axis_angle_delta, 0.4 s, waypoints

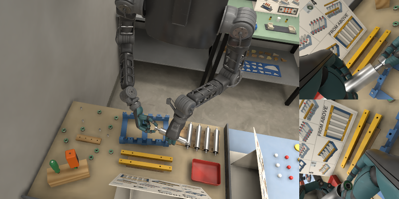R 327 -4 168, 14 99 -3, 60 -10 -80, 10, tips 14 30 124, 15 66 125, 6 45 63, -10 43 55. L 340 92 167, -29 5 -96, -94 17 29, 26, tips 15 -26 124, 21 -67 125, 4 -68 125, -12 -67 122. Base. Camera 981 113 1211, -61 -15 -78, -30 95 6

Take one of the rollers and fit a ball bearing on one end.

right position: 0.1 0.7 0.0; gripper: 0.0; thumb: 0.1 1.0 -0.3; index: 0.2 -1.0 -0.2; middle: 0.0 0.0 0.0; ring: 0.0 0.0 0.0
left position: 0.0 0.0 0.1; gripper: 1.1; thumb: 0.0 -2.3 -0.7; index: 0.0 1.3 -0.4; middle: 0.0 0.7 -0.2; ring: 0.0 0.4 -0.1
base: 0.0 0.0 0.0
